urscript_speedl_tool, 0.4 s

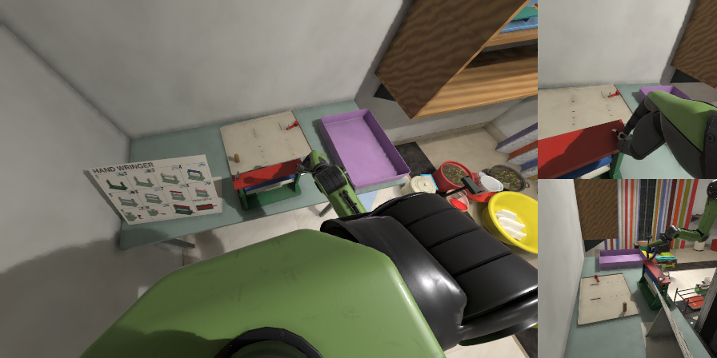R 132 613 354, -34 92 20, 40 -5 91, 4, tips 16 33 124, 16 58 125, 7 45 63, -10 43 56. Base. Camera 828, 0 90 44, 100 0 0

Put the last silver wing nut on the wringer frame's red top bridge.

speedl(in_tool([-0.001, -0.002, 0.004, 0.00, 0.00, 0.00]), a=5)
rq_move(255)
set_thumb([0.001, -0.004, 0.003])
set_index([0.000, 0.007, 0.004])
set_middle([0.000, 0.000, -0.003])
set_ring([0.000, 0.000, -0.003])
set_base([0.000, 0.000, 0.000])
